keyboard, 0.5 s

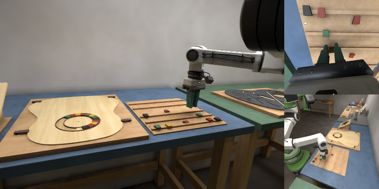R 237 253 778, -1 100 0, -85 0 -53, 21. Base. Camera 295, 1 27 96, 100 -4 0

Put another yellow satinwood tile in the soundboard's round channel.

> a122 r9 s37 q17 j1 x8
